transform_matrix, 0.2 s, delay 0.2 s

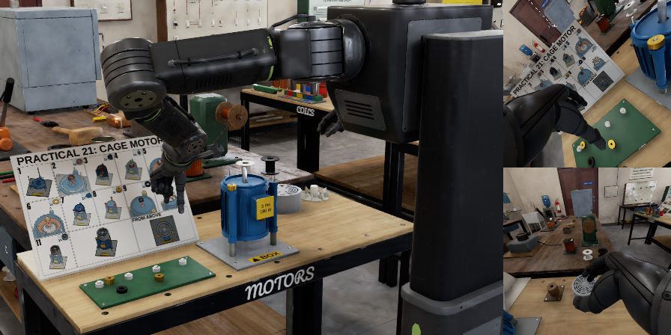R 526 -223 1022, 23 67 -71, 95 -32 0, 35, tips 13 15 104, 20 63 105, 5 63 105, -8 34 56, -18 33 50. L 432 300 944, 0 0 -100, -100 5 0, 43, tips 12 -2 106, 13 -78 105, 5 -36 62, -8 -34 55, -18 -33 50. Base. Camera -796 942 1412, 79 -55 -27, -57 -82 -1
right matrix: 0.227 0.946 0.232 0.526 0.670 -0.325 0.668 -0.223 0.707 0.004 -0.708 1.022; gripper: 0.035; thumb: 0.013 0.015 0.104; index: 0.020 0.063 0.105; middle: 0.005 0.063 0.105; ring: -0.008 0.034 0.056; little: -0.018 0.033 0.050
left matrix: -0.050 -0.999 -0.001 0.432 -0.999 0.050 -0.001 0.300 0.001 0.001 -1.000 0.944; gripper: 0.043; thumb: 0.012 -0.002 0.106; index: 0.013 -0.078 0.105; middle: 0.005 -0.036 0.062; ring: -0.008 -0.034 0.055; little: -0.018 -0.033 0.050
base: 0.000 0.000 0.000

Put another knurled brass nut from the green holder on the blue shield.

right matrix: 0.227 0.946 0.232 0.526 0.671 -0.325 0.667 -0.222 0.706 0.004 -0.708 1.022; thumb: 0.012 0.016 0.104; middle: 0.005 0.062 0.105; little: -0.017 0.033 0.050
left matrix: -0.051 -0.999 0.000 0.432 -0.999 0.051 -0.001 0.345 0.001 0.000 -1.000 0.857; gripper: 0.027; thumb: 0.013 -0.012 0.104; index: 0.013 -0.065 0.105; middle: 0.006 -0.037 0.062; little: -0.018 -0.032 0.050
